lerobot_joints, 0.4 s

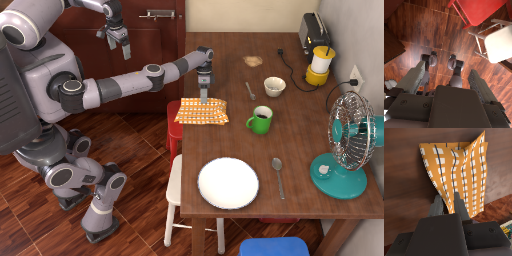R joints 81 18 -89 23 -104 96 -129, 576 -365 39, -22 -23 -95, -67 -67 32, 26. L joints 100 7 -85 88 100 -96 82, 404 -12 205, 0 0 -100, 0 -100 0, 94. Torso joints 302. Camera -295 -1172 1166, 47 47 -75, 71 -70 0
{"right_j1.pos": 81.3, "right_j2.pos": 17.8, "right_j3.pos": -88.7, "right_j4.pos": 22.8, "right_j5.pos": -103.9, "right_j6.pos": 95.9, "right_j7.pos": -129.4, "right_grip.pos": 27, "left_j1.pos": 100.4, "left_j2.pos": 7.2, "left_j3.pos": -85.2, "left_j4.pos": 87.8, "left_j5.pos": 100.2, "left_j6.pos": -96.4, "left_j7.pos": 81.7, "left_grip.pos": 100, "t1.pos": 302.2}

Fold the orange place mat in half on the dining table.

{"right_j1.pos": 84.4, "right_j2.pos": 29.8, "right_j3.pos": -85.9, "right_j4.pos": 49.8, "right_j5.pos": -102.7, "right_j6.pos": 98.5, "right_j7.pos": -104.1, "right_grip.pos": 27, "left_j1.pos": 100.4, "left_j2.pos": 7.2, "left_j3.pos": -85.2, "left_j4.pos": 87.8, "left_j5.pos": 100.2, "left_j6.pos": -96.4, "left_j7.pos": 81.7, "left_grip.pos": 100, "t1.pos": 302.1}
